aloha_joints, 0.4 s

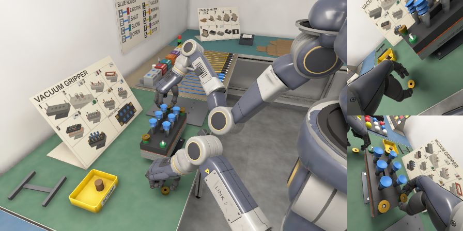R joints -4 40 41 87 12 -111 -74, 511 -274 935, 0 0 -100, 67 74 0, 22, tips 15 27 124, 24 63 125, 7 65 125, -10 41 66, -21 39 60. L joints -108 4 67 107 -27 -79 38, 389 13 843, 0 0 -100, -100 0 0, 36, tips 16 -21 124, 24 -72 126, 6 -73 125, -10 -40 66, -21 -39 60. Torso joints 615. Base. Camera 194 401 1411, 32 -75 -57, -92 -40 0
[-1.882, 0.064, 1.173, 1.874, -0.463, -1.385, 0.663, 0.38, 0.016, -0.021, 0.124, 0.024, -0.072, 0.126, 0.006, -0.073, 0.125, -0.010, -0.040, 0.066, -0.021, -0.039, 0.060, -0.070, 0.692, 0.712, 1.518, 0.217, -1.939, -1.293, 0.23, 0.015, 0.027, 0.124, 0.024, 0.063, 0.125, 0.007, 0.065, 0.125, -0.010, 0.041, 0.066, -0.021, 0.039, 0.060, 0.615, 0.000, 0.000, 0.000]

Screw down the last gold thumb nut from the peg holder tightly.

[-1.882, 0.065, 1.173, 1.874, -0.463, -1.385, 0.662, 0.38, 0.015, -0.022, 0.124, 0.024, -0.072, 0.126, 0.007, -0.073, 0.125, -0.010, -0.040, 0.066, -0.021, -0.039, 0.060, -0.300, 0.568, 0.822, 1.748, 0.042, -1.680, -0.787, 0.05, 0.016, 0.038, 0.122, 0.023, 0.059, 0.124, 0.006, 0.059, 0.124, -0.010, 0.041, 0.063, -0.021, 0.039, 0.057, 0.615, 0.000, 0.000, 0.000]
